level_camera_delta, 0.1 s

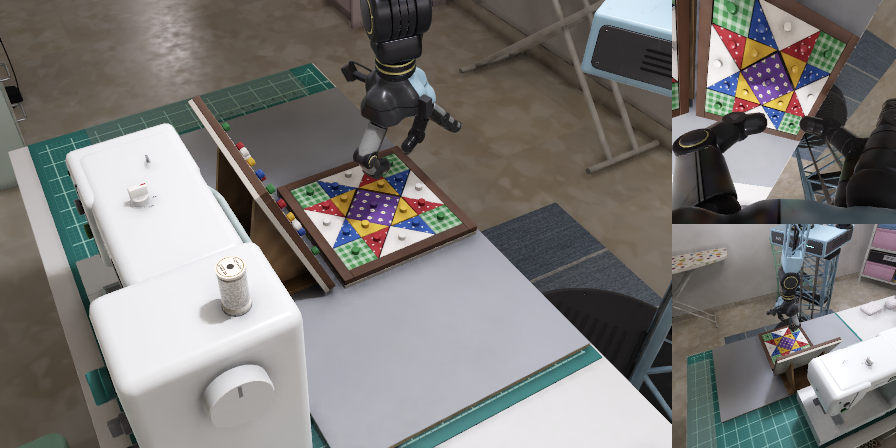R 88 722 910, 5 100 6, 69 -8 72, 40, tips 0 -33 158, 30 124 158, 0 30 160, -30 121 160. Camera 863, -1 69 72, 100 2 0

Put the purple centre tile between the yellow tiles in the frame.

R525480497500500499501t500500500i500500499m500501500r500505496
